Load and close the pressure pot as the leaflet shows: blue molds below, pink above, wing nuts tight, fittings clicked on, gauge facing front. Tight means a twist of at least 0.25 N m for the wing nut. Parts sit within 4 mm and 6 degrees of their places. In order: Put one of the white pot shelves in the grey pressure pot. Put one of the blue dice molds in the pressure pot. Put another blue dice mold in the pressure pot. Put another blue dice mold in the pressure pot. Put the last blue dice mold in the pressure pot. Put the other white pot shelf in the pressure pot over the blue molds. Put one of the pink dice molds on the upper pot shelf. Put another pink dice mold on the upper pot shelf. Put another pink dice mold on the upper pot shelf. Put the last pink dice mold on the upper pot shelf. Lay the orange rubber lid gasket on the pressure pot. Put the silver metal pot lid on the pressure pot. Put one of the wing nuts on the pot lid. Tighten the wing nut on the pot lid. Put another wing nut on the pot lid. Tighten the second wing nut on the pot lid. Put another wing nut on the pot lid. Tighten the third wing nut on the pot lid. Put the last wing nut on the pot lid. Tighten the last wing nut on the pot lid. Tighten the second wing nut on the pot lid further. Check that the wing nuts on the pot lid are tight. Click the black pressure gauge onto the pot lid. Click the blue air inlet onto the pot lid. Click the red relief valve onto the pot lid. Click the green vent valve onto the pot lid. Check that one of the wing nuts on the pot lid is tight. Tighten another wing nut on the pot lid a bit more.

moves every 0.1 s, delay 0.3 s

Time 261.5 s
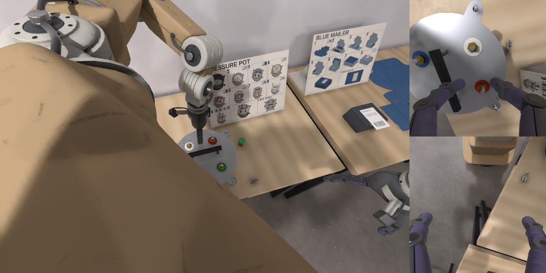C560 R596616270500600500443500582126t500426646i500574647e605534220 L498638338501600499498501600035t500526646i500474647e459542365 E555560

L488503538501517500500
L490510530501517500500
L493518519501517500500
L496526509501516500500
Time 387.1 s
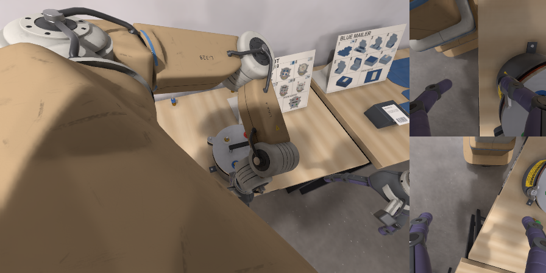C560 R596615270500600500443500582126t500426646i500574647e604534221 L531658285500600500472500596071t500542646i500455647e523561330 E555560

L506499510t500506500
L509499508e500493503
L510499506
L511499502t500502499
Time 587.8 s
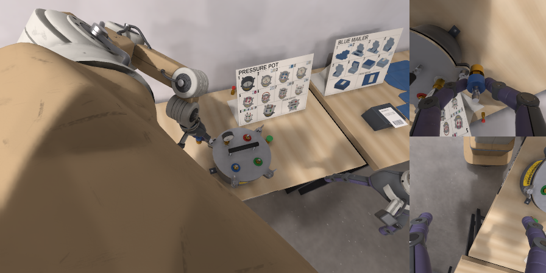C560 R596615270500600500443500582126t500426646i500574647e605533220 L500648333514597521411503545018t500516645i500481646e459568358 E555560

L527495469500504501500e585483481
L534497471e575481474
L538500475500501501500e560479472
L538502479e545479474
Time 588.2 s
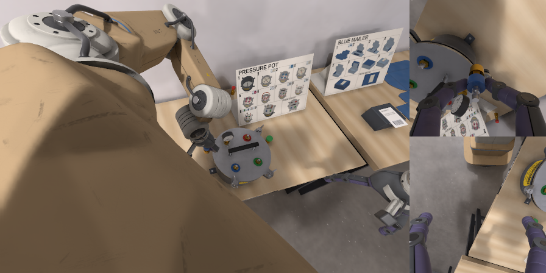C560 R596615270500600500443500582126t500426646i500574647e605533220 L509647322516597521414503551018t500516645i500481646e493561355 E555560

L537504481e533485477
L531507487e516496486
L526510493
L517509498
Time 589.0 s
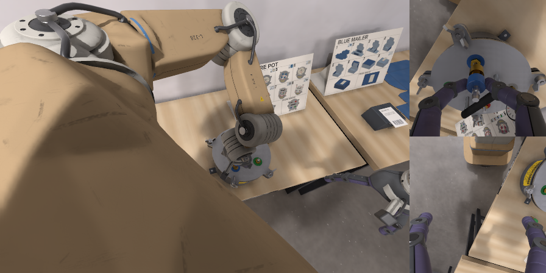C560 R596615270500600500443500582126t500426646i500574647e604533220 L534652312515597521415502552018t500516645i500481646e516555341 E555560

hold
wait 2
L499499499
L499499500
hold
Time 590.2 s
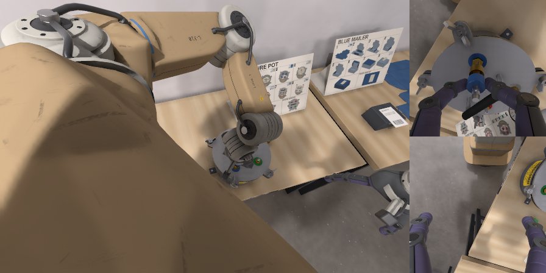C560 R596615270500600500443500582126t500426646i500574647e604533220 L534653313515597521415502552018t500516645i500481646e515556342 E555560

L499504499
L499503499
hold
hold
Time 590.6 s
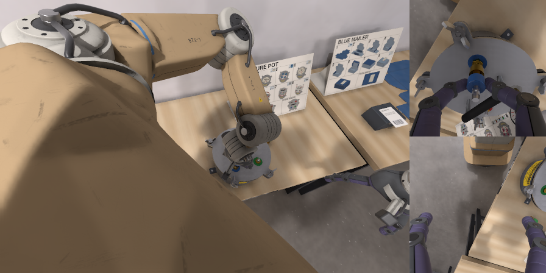C560 R596615270500600500443500582126t500426646i500574647e604533220 L534655313515597521415502552018t500516645i500481646e514558342 E555560

hold
L500500499
L500502499
L499503499
L499503499
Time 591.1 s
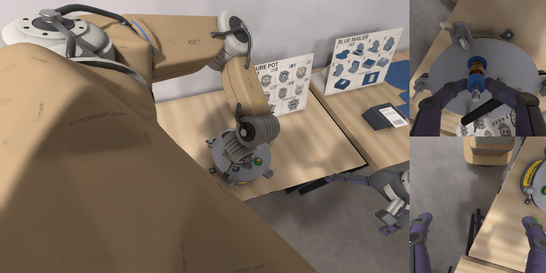C560 R596615270500600500443500582126t500426646i500574647e604533220 L534656313515597521415502552018t500516645i500481646e514558342 E555560

L499503499
L499503499i500545470
L499503499
L499503499
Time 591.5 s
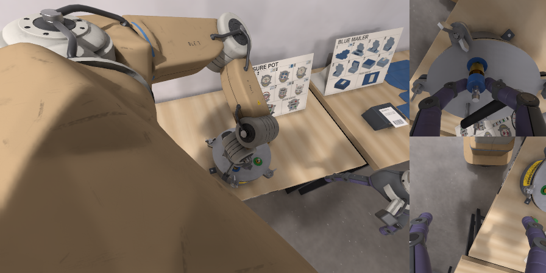C560 R596615270500600500443500582126t500426646i500574647e604533220 L534658313515597521415502552018t500516645i500482646e513560342 E555560

hold
hold
L500501499
L500499500
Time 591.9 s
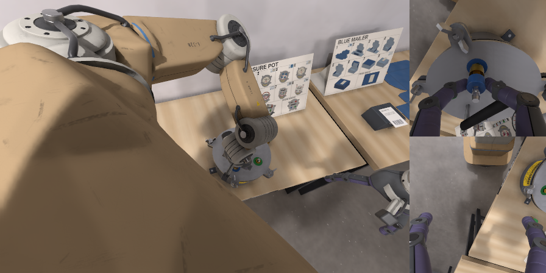C560 R596615270500600500443500582126t500426646i500574647e605533220 L534658313515597521415502552018t500516645i500482646e513560342 E555560

L499497499
L499496499
hold
hold
Lt500478490i500536480
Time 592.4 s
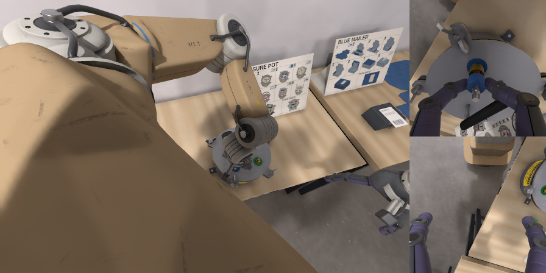C560 R596615270500600500443500582126t500426646i500574647e604533220 L534658313515597520415502552018t500516645i500482646e513560342 E555560

Lt500492497i500514495
Lt500501500i500499500
Lt500503500i500497500
Lt500504500i500496500
Lt500513500i500489500
Lt500511500
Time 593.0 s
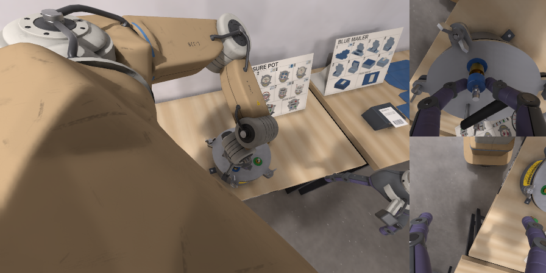C560 R596615270500600500443500582126t500426646i500574647e604533220 L534658313515597521415502552022t500518646i500480647e513560342 E555560

Li500494500
Lt500502500
hold
hold
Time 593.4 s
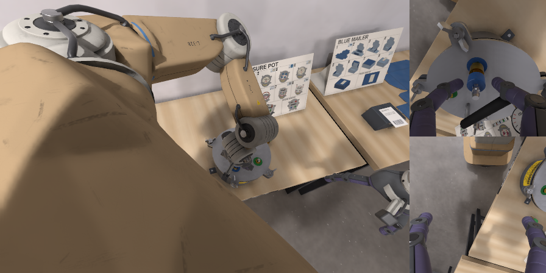C560 R596615270500600500443500582126t500426646i500574647e604533220 L534658313515597521415502552044t500530646i500470647e513559342 E555560

hold
L499493498
L499487498
L499479498
L497473498
L489471502500502501500e501475507
L480473509499503502500e493472514
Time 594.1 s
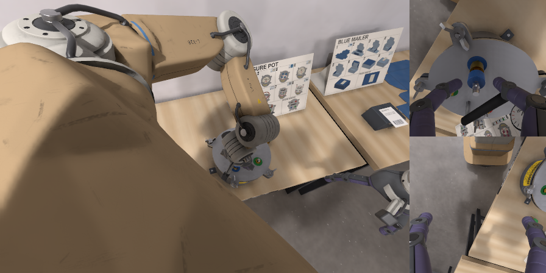C560 R596615270500600500443500582126t500426646i500574647e604533220 L534655313515597520415503552044t500530646i500470647e514558342 E555560

L469481517498504502500e476479525
L462490522498505502500
L460492526498506502500
L463494529499505502500
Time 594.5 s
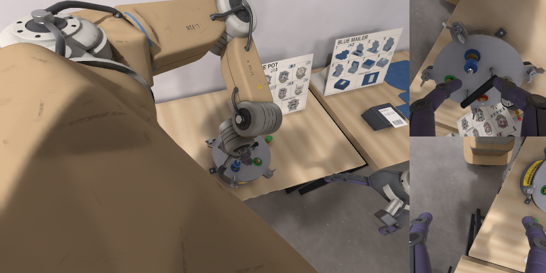C560 R595615270500600500443500582126t500426646i500574647e604533220 L528643315515597519416502555044t500530646i500470647e510547349 E555560

L468495533500504501500
L474496535501503499500
L476497538502503498500
L476497540503503498500
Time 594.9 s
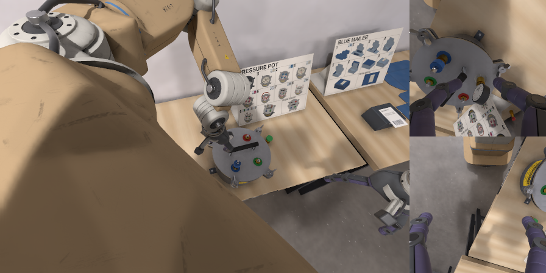C560 R596615270500600500443500582126t500426646i500574647e605533220 L512641327514598515421502561044t500530646i500470647e485544362 E555560

L476496539503503498500
L476496539503502498500
L475497539503502498500
L476497537503503497500
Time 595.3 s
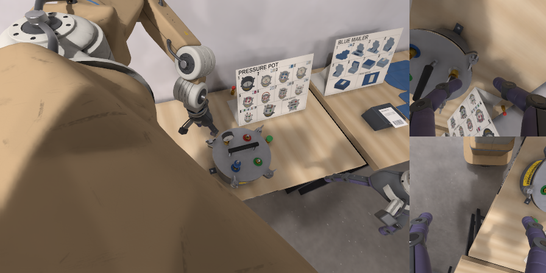C560 R596615270500600500443500582126t500426646i500574647e605533220 L503640342516597517423502564044t500530646i500470647e460543365 E555560

L475496537505503496500
L475495536506503494500
L474494535507502493500
L473493535509502493500
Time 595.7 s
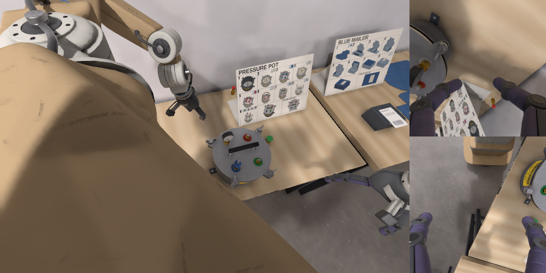C560 R596615270500600500443500582126t500426646i500574647e605533220 L492639362521596520426502567044t500530646i500470647e430540356 E555560

L473492535509502493500e472499475
L473493535509502492500
L474494535508502492500
L472494535508502493500
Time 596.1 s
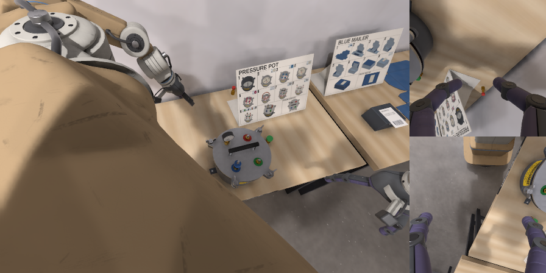C560 R596615270500600500443500582126t500426646i500574647e605533220 L481637378531591529428502570044t500530646i500470647e415539345 E555560

L474493533508502493500
L476493530508502493500e495504494
L479494526507501495500
L482495521506501496500
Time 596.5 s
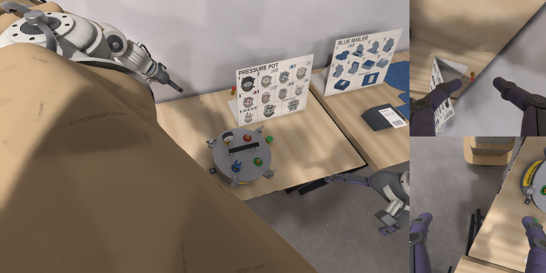C560 R596616270500600500443500582126t500426646i500574647e605534220 L470635395542583538431502572044t500530646i500470647e410539339 E555560

L488495515504500497500
L492496509503500498500
L496497504
hold
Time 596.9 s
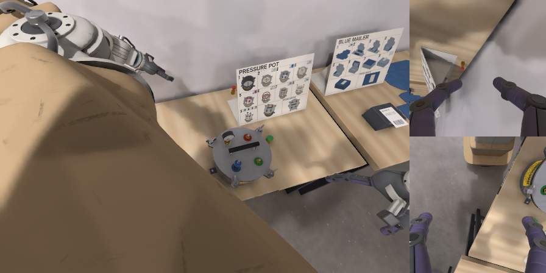C560 R596614270500600500443500582126t500426646i500574647e606533220 L462632406548576544432500574044t500530646i500470647e409539338 E555560

hold
hold
hold
hold
L500498498
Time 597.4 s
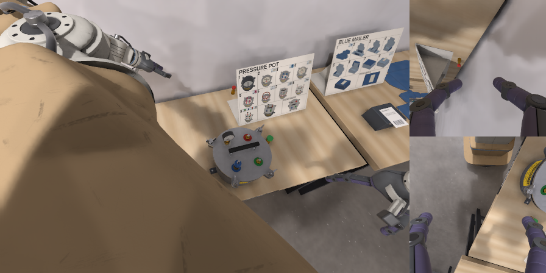C560 R596614269500600500443500582126t500426646i500574647e606533220 L460632408549574545432500574044t500530646i500470647e409539338 E555560

L500498498500500499500
hold
L500498498
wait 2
B503499500
B509497500
B516494500
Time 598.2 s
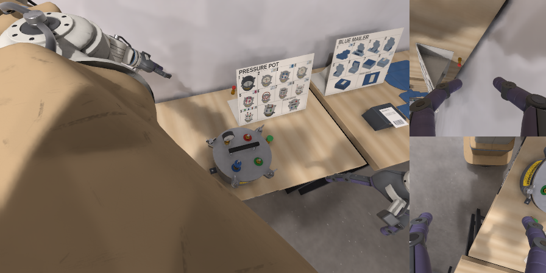C560 R596614270500600500443500582126t500426646i500574647e606533220 L461632408550574545432500574044t500530646i500470647e409540338 E555560

B523492500
B528490500
B533488500
B538487501
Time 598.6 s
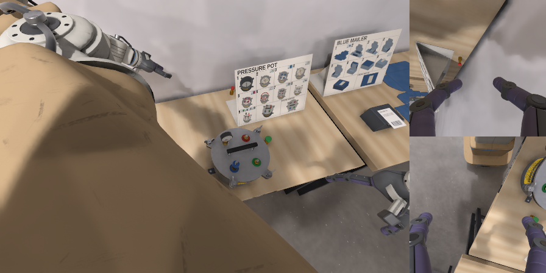C560 R597614270500600500443500582126t500426646i500574647e608533220 L461632408550574545432500574044t500530646i500470647e412540339 E555560

B540486500
B543485500
B545484500
B545484500
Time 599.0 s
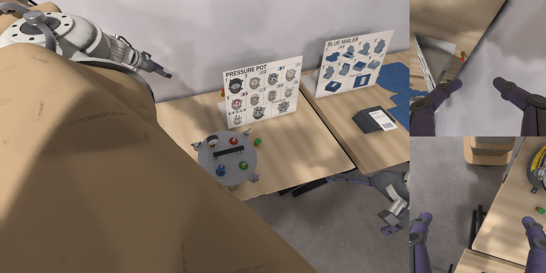C560 R597615270500600500443500582126t500426646i500574647e608533220 L461632408550574545432500574044t500530646i500470647e412540339 E555560

B544485500
B543486500
B540486500
B535488500
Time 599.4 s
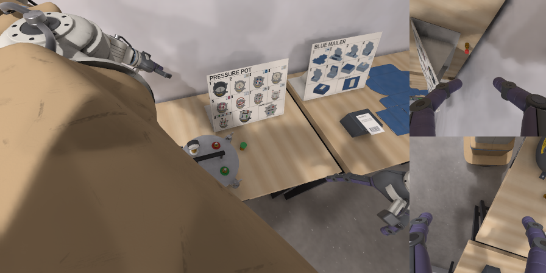C560 R596615269500600500443500582126t500426646i500574647e608533220 L461632408550574545432500574044t500530646i500470647e411540339 E555560

B529490500
B524491500
B518493500
B512496500
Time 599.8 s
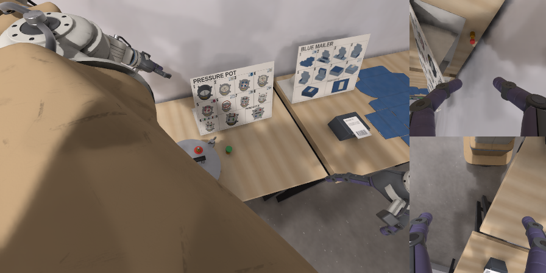C560 R596615269500600500443500582126t500426646i500574647e606533220 L460632408550574545432500574044t500530646i500470647e410540338 E555560

hold
hold
hold
hold
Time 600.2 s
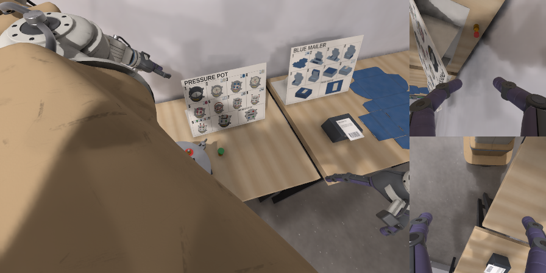C560 R596615269500600500443500582126t500426646i500574647e605533219 L460632408550574545432500574044t500530646i500470647e408540338 E555560

hold
hold
hold
R499499498
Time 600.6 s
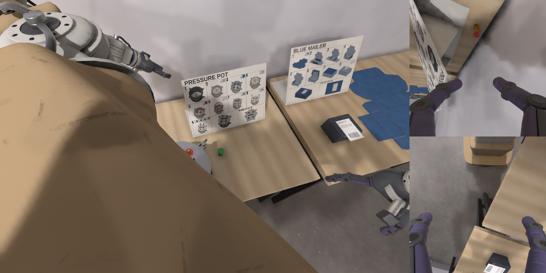C560 R596614270500600500443500582126t500426646i500574647e606533220 L461632408550574545432500574044t500530646i500470647e410540338 E555560

hold
hold
hold
R500502498 L500501498
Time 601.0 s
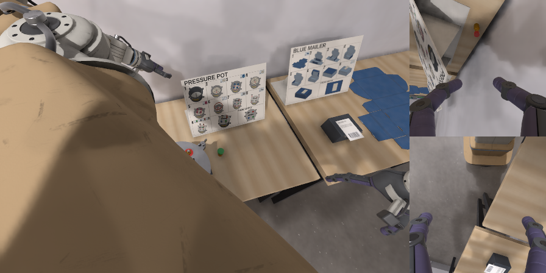C560 R596615269500600500443500582126t500426646i500574647e605533220 L461632408550574545432500574044t500530646i500470647e409540338 E555560

R500507498e498508502 L500506498e506502508
R500513498e498515502 L500512499e508506510
R499518498e499520502 L500518498e508512509
R499522498e498521502 L500521499e510515512
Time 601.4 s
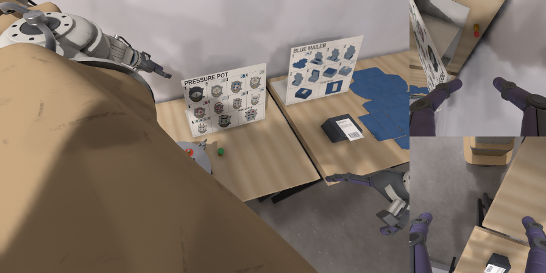C560 R596615270500600500443500582126t500426646i500574647e606534220 L461632408550574546432500574044t500530646i500470647e410539340 E555560

R499522498e498521502 L500521498e509516510
R500521498e498521502 L500520498e506518507
R500519498e499521502 L500519498e505518505
R499516498e499518502 L500515498e504516504
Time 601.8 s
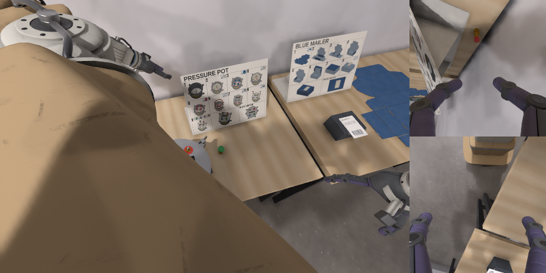C560 R596616269500600500443500582126t500426646i500574647e606534220 L461633408550574545432500574044t500530646i500470647e413537343 E555560

R499513498e499515502 L499512498e503514503
R500514498e498515502 L499513498e505515503
R500516498e498517502 L500515499e505516504
R499516499e498517503 L500516499e505517504
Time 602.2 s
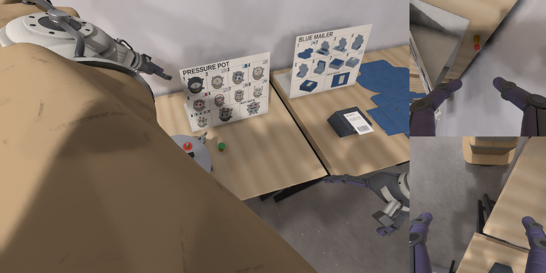C560 R596617269500600500443500582126t500426646i500574647e605535220 L461634408550574545432500574044t500530646i500470647e415536344 E555560

R499514499e498516502 L500514499e504516503
R500518498e499519502 L500517498e504518504
R500518498e499519502 L500517498e504518503
R499517498e499518502 L500515499e504517503
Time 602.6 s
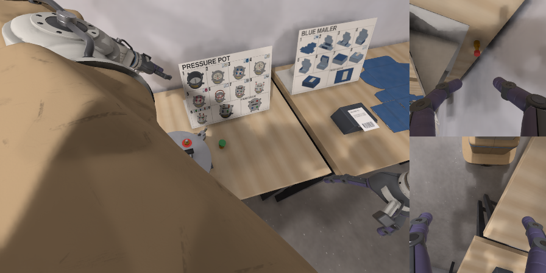C560 R596617269500600500443500582126t500426646i500574647e605535220 L460634408550574545432500574044t500530646i500470647e416535346 E555560

R499517498e499518502 L499516498e504518503
R500519498e499520502 L500519498e504520504
R500516498e499518502 L500516499e504518503
R500513499e499515502 L500512499e504515503
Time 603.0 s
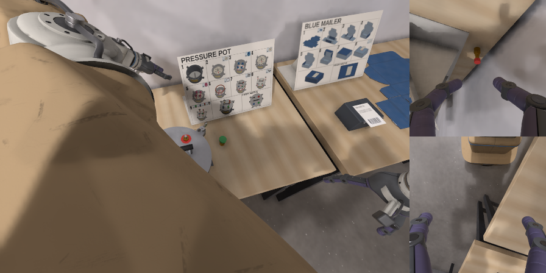C560 R596617269500600500443500582126t500426646i500574647e605535220 L460634408550574545432500574044t500530646i500470647e417534347 E555560

R500512498e499515502 L499511498e503514502
R499509498e499512502 L500508498e502511501
Le503504502
hold
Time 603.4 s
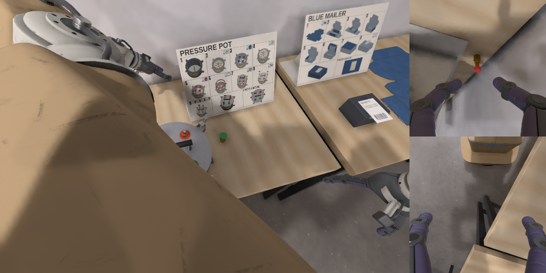C560 R596616269500600500443500582126t500426646i500574647e605535219 L460633407550574545432500574044t500530646i500470647e418533347 E555560

hold
hold
hold
L503500502i500502500
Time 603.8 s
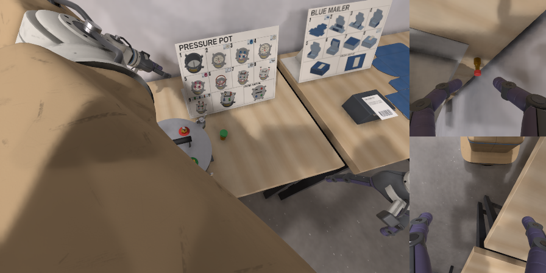C560 R596614269500600500443500582126t500426646i500574647e605533219 L460631407550574545432500574044t500530646i500470647e418531348 E555560

L507502505t500493499i500511498
L511505509t500497500i500503500
L515507513t500491498i500513497
L518509515t500501501i500497501
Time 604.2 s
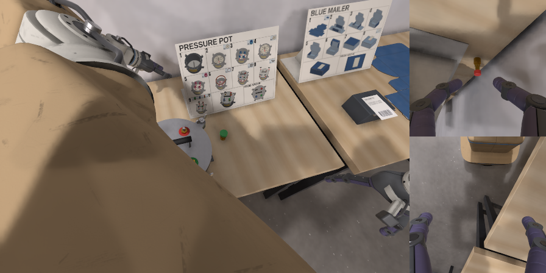C560 R596614269500600500443500582126t500426646i500574647e605533220 L461632408550574545432500574043t500530646i500470647e418531348 E555560

L520510516t500502501
L521509516
L521509516
L519510515i500499500
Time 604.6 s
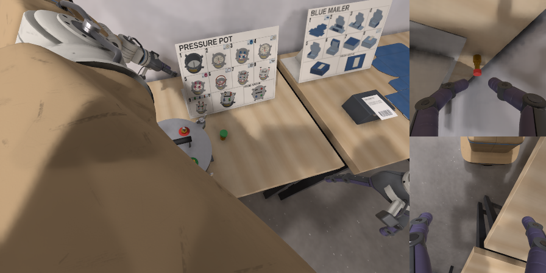C560 R596615269500600500443500582126t500426646i500574647e605533219 L469637416550574545433501574033t500526646i500476646e424539352 E555560

L516510513
L513511511
L511512510
L509510507
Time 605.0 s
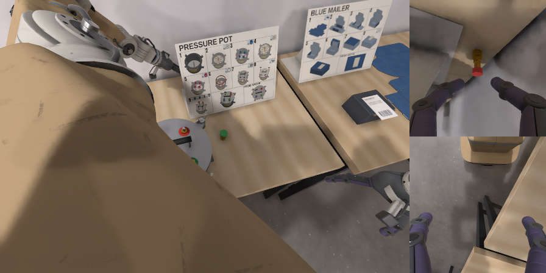C560 R596615269500600500443500582126t500426646i500574647e605533219 L476641422550574545433501574037t500527646i500473647e429544355 E555560

L507507503
L504503501
hold
hold
